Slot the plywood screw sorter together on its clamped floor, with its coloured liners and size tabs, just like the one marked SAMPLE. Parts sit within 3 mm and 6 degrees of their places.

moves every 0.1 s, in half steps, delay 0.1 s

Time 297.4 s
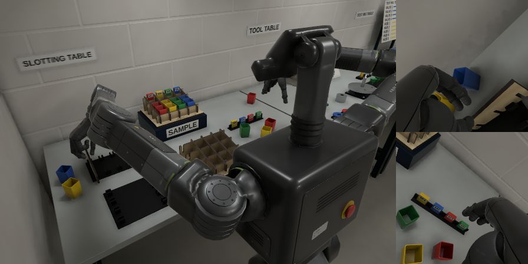C532 R579608494500600500446500584096t515488623i521606624m504606625r487607622l472604602e663564438 L396638434509598485584500554014t515468624i523439625m506439626r490460566l478462559e446579383

hold
L503512498
L506524498
L506532498499500498500
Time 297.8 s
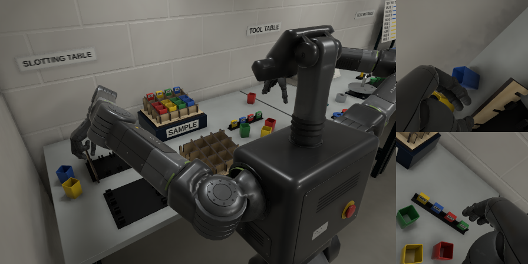C532 R579608494500600500445500584096t515488623i521606624m504606625r487607622l472604602e663564438 L397641434509599485584500554014t515468624i523439625m506439626r490460566l478462559e445580383

L504532500
L502530499
L501526497
L501514497
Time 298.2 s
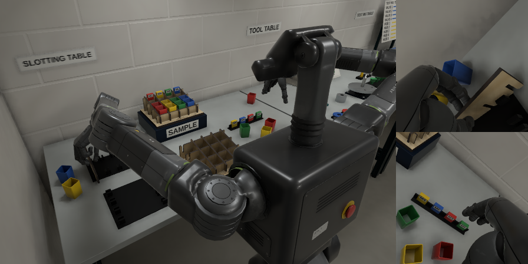C532 R579608494500600500446500584096t515488623i521606624m504606625r487607622l472604602e663564438 L397646434510598485584500554014t515468624i523439625m506439626r490460566l478462559e445584384

hold
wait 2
Lt500495500i500503501m500506500
hold
Lt500495500i500505500m500506500
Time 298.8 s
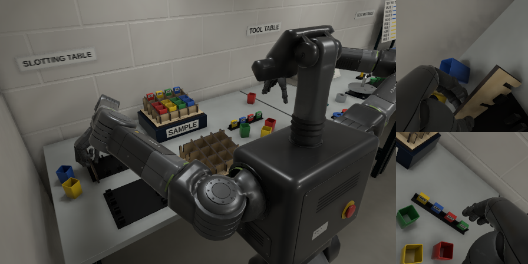C532 R579608494500600500445500584096t515488623i521606624m504606625r487607622l472604602e663564438 L397647434510598485584500554010t515466624i523440626m506442626r490460566l478462559e445584384

Lt500495500i500506499m500501499
Lt500495500i500506500
Lt500499500i500501500m500503499
Lt501491496i499505497m500507497r500500499l501499499
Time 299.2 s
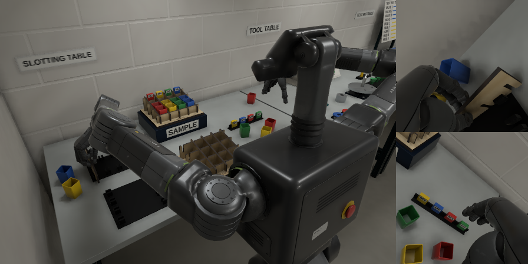C532 R579608494500600500445500584096t515488623i521606624m504606625r487607622l472604602e663564438 L397647434510598485584500554003t515462625i524444627m506443626r490460566l478462559e445584384

Lt502482492i498509495m499511495r500500497l501499498
Lt503477489i497512494m499513493l501499497
Lt503478490i497512495m499512494r500500497
Lr500500497l500500498
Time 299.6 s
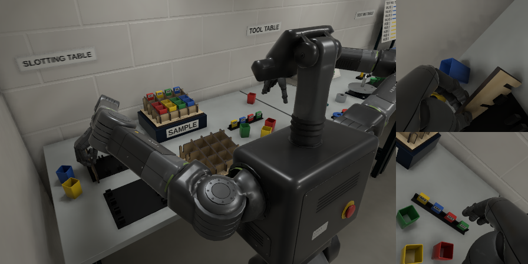C532 R579608494500600500445500584096t515488623i521606624m504606625r487607622l472604602e663564438 L397647434510598485584500554001t515460624i523444625m506445625r490460563l479460557e445584384

L501496497r500500497l500500498
L501482497r500500497l500500498
L501460497
L508442497r500499497l500499498
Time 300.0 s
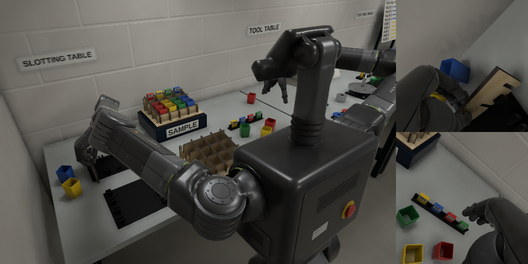C532 R579608494500600500446500584096t515488623i521606624m504606625r487607622l472604602e663564438 L397646434510598485584500554001t515460624i523444625m506445625r490460560l479460554e445582383

L521436499
L541442497
L567456497r500499498l500499498
L590470496
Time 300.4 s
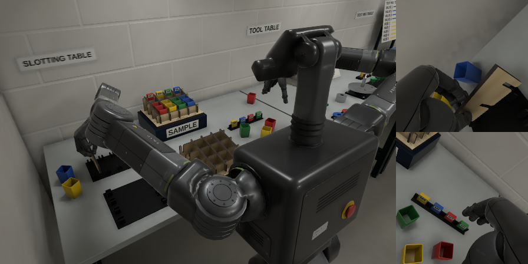C532 R579608494500600500446500584096t515488623i521606624m504606625r487607622l472604602e663564438 L403634434509598485584500554000t515460624i523444625m506445625r490459558l478459552e444574380

L605476496498500501500e505462485
L610480498r499499499e510466493
L615484497e517466504
L613486498500498500500e518474510
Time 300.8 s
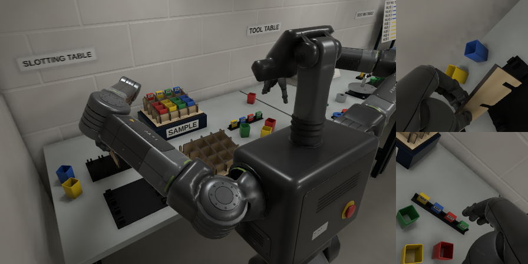C532 R579608494500600500445500584096t515488623i521606624m504606625r487607622l472604602e663564438 L424630434508598485584502554000t515460624i523444625m506445625r490458556l478458551e446567378

L613484498e524476518
L613486498500500500500e534466519
L613486498e543462527
L613484498498500501500e555456529
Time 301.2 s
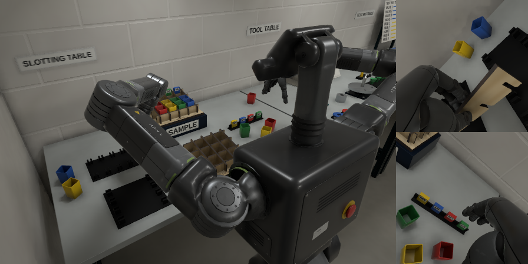C532 R579608494500600500445500584096t515488623i521606624m504606625r487607622l472604602e663564438 L447627434507599485584502554000t515460624i523444625m506445625r490457556l478458551e452560381

L615484497e557462532
L613486498e553472530
L613488498499500498500
L610490498
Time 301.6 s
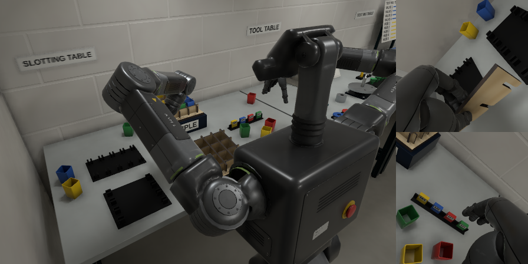C532 R579608494500600500446500584096t515488623i521606624m504606625r487607622l472604602e663563438 L470624434506599484584504554000t515460624i523444625m506445625r490457556l478458551e463554387

L608494497498500501500e572476534
L589504497e565478527
L560516497e543494522
L529520498
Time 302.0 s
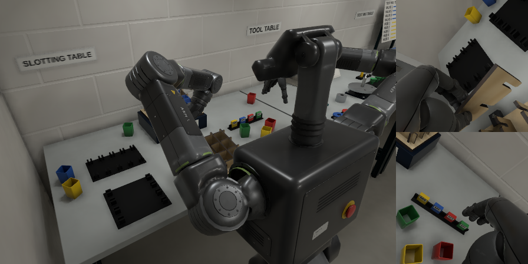C532 R580608494500600500446500584096t515488623i521606624m504606625r487607622l472604602e663563438 L492625434505599484584505554000t515460624i523444625m506445625r490457556l478458551e474551393

L508514497
hold
hold
hold
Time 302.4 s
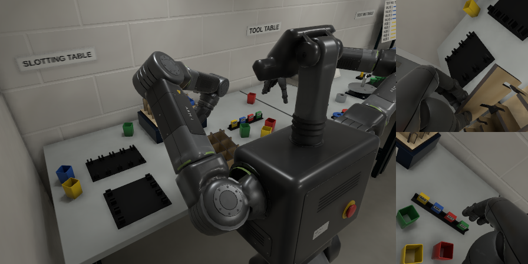C532 R579608494500600500445500584096t515488623i521606624m504606625r487607622l472604602e663563438 L493627434505598483584505554000t515460624i523444625m506445625r490457556l478458551e475552394

L501498497501502497500
L500502496500504496500
L498504494500504496500
L498506494500504496500
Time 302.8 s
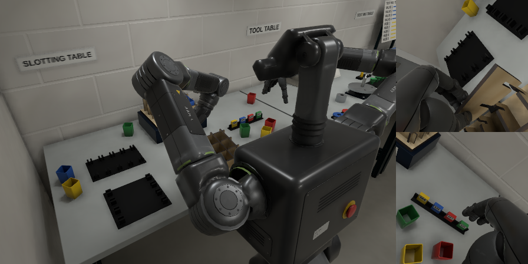C532 R579608494500600500446500584096t515488623i521606624m504606625r487607622l472604602e663563438 L493628434507598483585503553000t515460624i523444625m506445625r490457556l478458551e474552394

L500514496
L499524498
L499536498
L499542498
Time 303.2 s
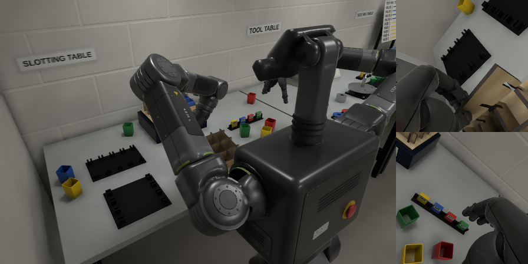C532 R579608494500600500445500584096t515488623i521606624m504606625r487607622l472604602e663563438 L493631434508598483586502552000t515460624i523444625m506445625r490457556l478458551e473555395

L501540497
L501534497t502479491m499511496
L501530497
L498530497
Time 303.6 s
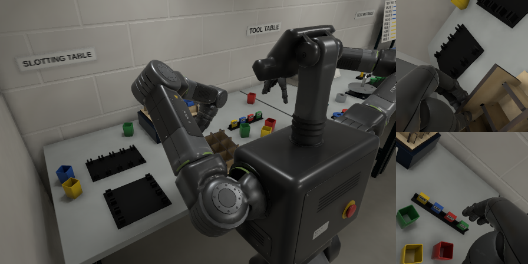C532 R579608494500600500445500584096t515488623i521606624m504606625r487607622l472604602e663563438 L493640434508598483586502551000t515460624i523444625m506445626r490457556l478458551e473559397

L499530498
L499530498
L499520498t504480491i498510496m499511494
L499516498502500499500
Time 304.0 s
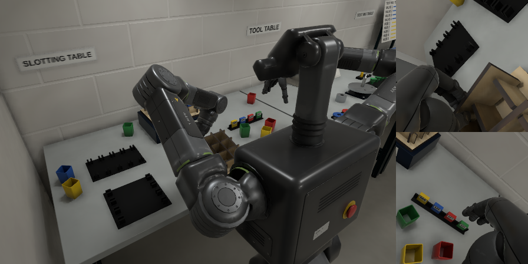C532 R579608493500600500445500584096t515488623i521606624m504606625r487607622l472604602e663563438 L493644434508598483586502552000t514460623i523445625m506445626r489457556l478458551e473562398

hold
hold
hold
L501520497
L501526497
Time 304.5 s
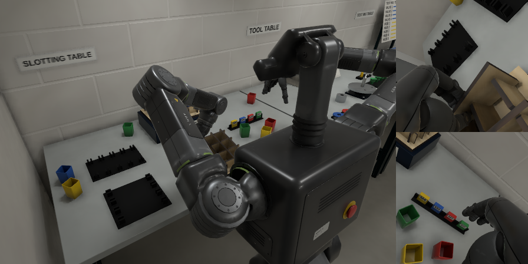C532 R579608493500600500445500584096t515488623i521606624m504606625r487607622l472604602e663563438 L493645434508598483586502552000t513460623i523445625m504445625r489457556l478458551e472562398

L501524497
hold
L499512498
hold
hold
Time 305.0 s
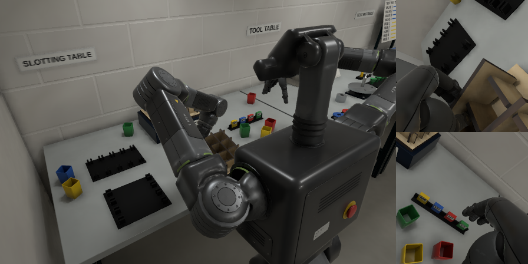C532 R579608493500600500446500584096t515488623i521606624m504606625r487607622l472604602e663563438 L493647434508598483586502552000t514460623i523445625m504445625r489457556l478458551e472563399

L499520498
L499528498
hold
hold
hold
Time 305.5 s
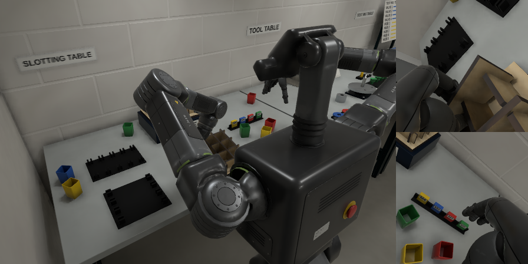C532 R579608493500600500445500584096t515488623i521606624m504606625r487607622l472604602e663563438 L493649434508598483586502552000t514460623i523445625m504445625r489457556l478458551e472564399

Lt503483493i499508497m501508496
Lt501494498i500503499m501503499
Lt500501500i500499500m499500500
L499510498t500501500i500499500m499499500
Lt500501500i499498500m499498500
Lt500502500i500498500m500498500
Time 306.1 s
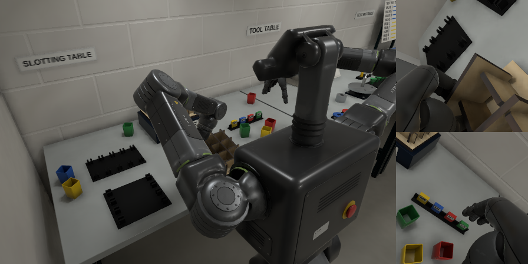C532 R579608494500600500445500584096t515488623i521606624m504606625r487607622l472604602e663563438 L493650434508598483586502552004t514463624i523443625m504444626r489457556l478458551e472565400

Lt500503500i500497500m500497500
Li500498500
Lt501502500m501497500r500501502l500501501
Lt501502500i501499500r501502507l501502505
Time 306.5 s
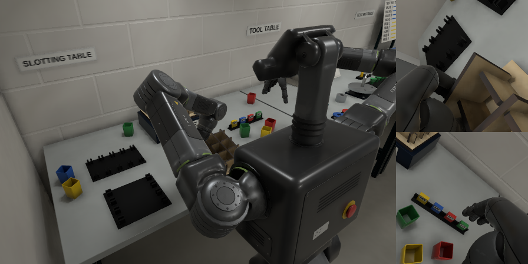C532 R579608494500600500446500584096t515488623i521606624m504606625r487607622l472604602e663563438 L493650434508598483586502552010t514466624i523441625m504441626r489457556l478458551e472565400

L501496497i501499500r500501505l500501504
L501484497r500501505l500501503
L498470497r500501504l500500502
L498458497m501500500l501501503
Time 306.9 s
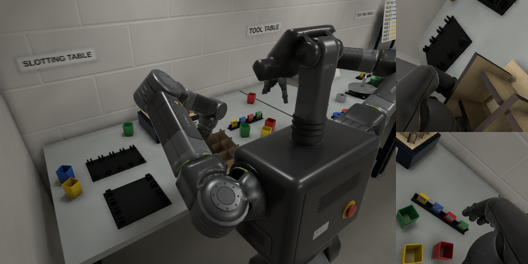C532 R579608494500600500445500584096t515488623i521606624m504606625r487607622l472604602e663563438 L493648434508598483586502552013t514467624i524440625m505439626r490460563l478460556e472563399

L499456498r500500502
L501456497i500499501r500500502
L499458498t501501501l500500502
L501464497502496499500
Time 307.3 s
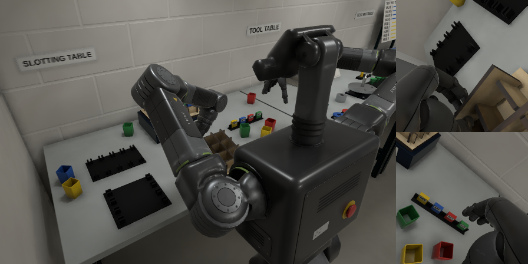C532 R579608494500600500445500584096t515488623i521606624m504606625r487607622l472604602e663563438 L493640434508598483586502552013t514467624i524439626m506439626r490460565l479461558e472559397

L502470496503494498500
L502482496503496498500
Lm500499500
hold
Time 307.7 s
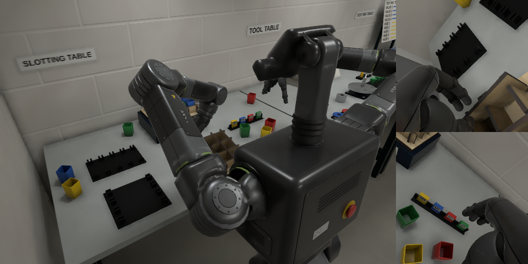C532 R579608494500600500445500584096t515488623i521606624m504606625r487607622l472604602e663563438 L493635434510598485584500554014t515468625i524439626m506439626r490460566l478461559e471557395

L499498498
hold
L499502498503498501500
L497508499507498503500
L496516500508498505500
L496520498
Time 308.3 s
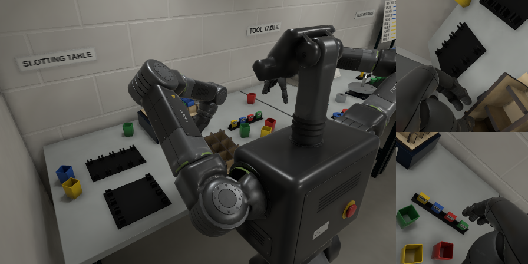C532 R579608494500600500445500584096t515488623i521606624m504606625r487607622l472604602e663563438 L493637434508599489584499555015t515468625i524439626m506438626r490460566l478461559e471557395

L500522496
L501522494
L502518496
L501508497
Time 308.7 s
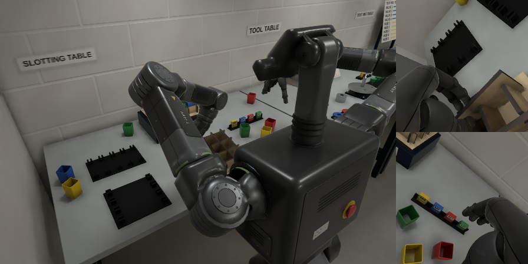C532 R579608494500600500445500584096t515488623i521606624m504606625r487607622l472604602e663563438 L493641434508599489584500555015t515468625i524439626m506438626r490460566l478461559e471559396

hold
hold
Lt500494500i500507500m500506500
hold
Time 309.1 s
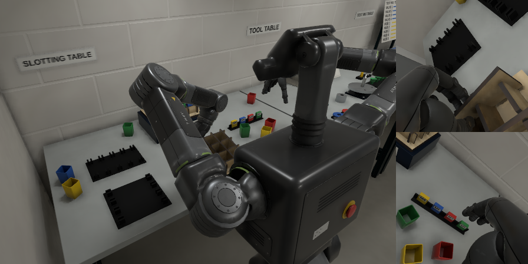C532 R579608494500600500445500584096t515488623i521606624m504606625r487607622l472604602e663563438 L493642434508599489584500555012t515467625i524440626m506439626r490460566l478461559e471559396

Lt500494499i500508499m500506499
Lt500494499i500502499m500506499
Lt500495500m500501499
Lt500492498i498507498m500504498r500500499
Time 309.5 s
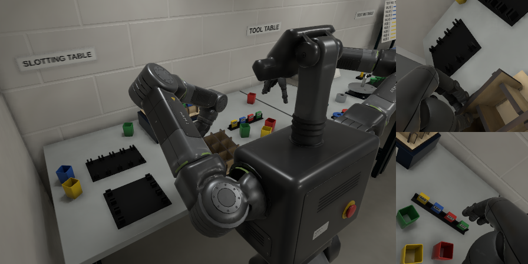C532 R579608494500600500445500584096t515488623i521606624m504606625r487607622l472604602e663563438 L493642434508599489584500555003t515462625i524443626m506444626r490460566l478461559e471559396

Lt502484493i497512496m499509495r500500497l501499498
Lt503477489i497516494m499513493
Lt503478490r500500497l501499497
Lr500500497
Ll500500498
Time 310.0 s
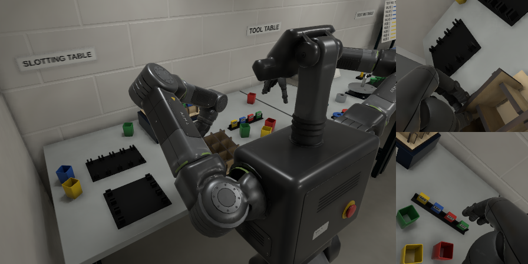C532 R579608494500600500445500584096t515488623i521606624m504606625r487607622l472604602e663563438 L493642434508599489584500555000t516460624i525445626m506445625r490460562l479460557e471559396

L502500499r500500497l500500498
L502506499
L501512497i495515494r500499497l500499498
L502518499
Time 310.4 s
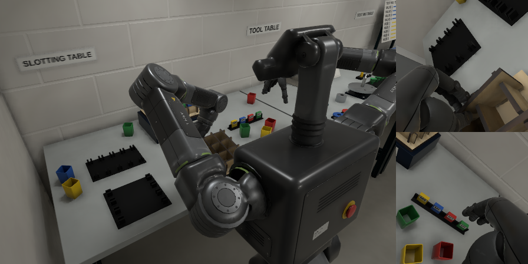C532 R579608494500600500445500584096t515488623i521606624m504606625r487607622l472604602e663563438 L493643434507599489584500555000t516460624i525445626m506445625r490460559l479460554e471560397

L502518499r500499498l500499498
hold
L501504497
Lm499512495r500499499l500499499
hold
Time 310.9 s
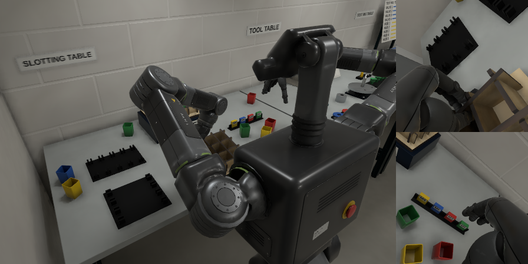C532 R579608494500600500446500584096t515488623i521606624m504606625r487607622l472604602e663563438 L493645434507599489584500555000t515460624i524445626m505445625r490458557l478458551e471561397

hold
Lt501488496i498508497m500506497
Lt501500500i500499500m501500500r500501500l500501500
Lt500501500m501499500
Lt500501500i500499500m500498500
L501502497t500502500i500499500
Lt500503500i500498500m500498500
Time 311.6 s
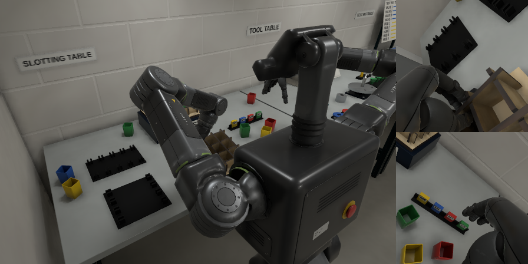C532 R579608494500600500446500584096t515488623i521606624m504606625r487607622l472604602e663563438 L493645434508599489584500555005t515462624i524443627m506442626r490459556l478459551e471562397

Lt500505500i500492500m500495500r500500503l500500502
Li499495499r500501504l501501503
Li499498499m500498500r500501507
Ll501502505
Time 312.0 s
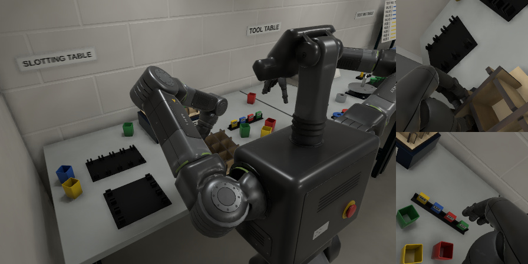C532 R579608494500600500446500584096t515488623i521606624m504606625r487607622l472604602e663563438 L493646434508599489584499555014t515467624i524437626m506438626r490460560l478459554e471562398

L499484498i500501500r500500504
L499462498l500501504
L490440495501498502500r500500502
L474432489501496502500i500501500
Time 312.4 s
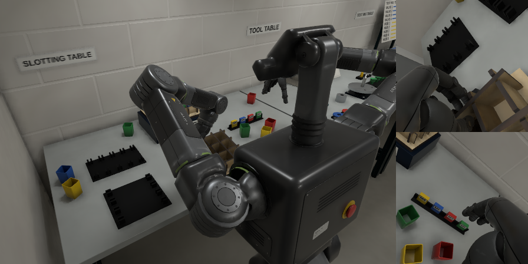C532 R579608494500600500445500584096t515488623i521606624m504606625r487607622l472604602e663563438 L493641434508599489584500555014t515467624i523438626m506438626r491460565l479461559e471558396

L445442481501492502500e473464458
L416466473503488501500
L395486470504484502500
L387494468504482502500
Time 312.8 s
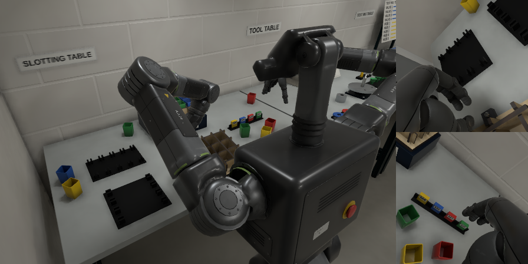C532 R579608494500600500445500584096t515488623i521606624m504606625r487607622l472604602e663563438 L481631430507599491580499560014t515467624i523439626m506438626r491460566l478461559e462553385

L386500467502480503500
L386502467502480503500e452502448
L386502467503482505500
L387500468503482505500
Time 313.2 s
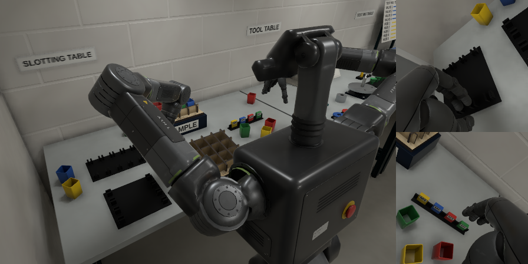C532 R579608494500600500445500584096t515488623i521606624m504606625r487607622l472604602e663564438 L457632424507600494571499571014t515467624i523439626m506438626r491460566l478461559e451554375

L386502467503482505500
L386504467502482503500
L386502467503482505500e472514464
L386502467503482505500e476514470
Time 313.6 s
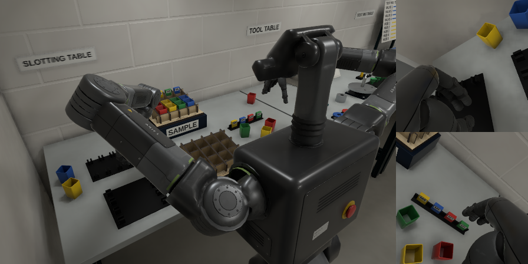C532 R579608494500600500445500584096t515488623i521606624m504606625r487607622l472604602e663564438 L431633417505600497560500580014t515467624i523439626m506438626r491460566l478461559e443558366

L387500468503482505500e472526471
L388504467503482505500e467540471
L388506467503482505500
L391510468503482505500e476544485
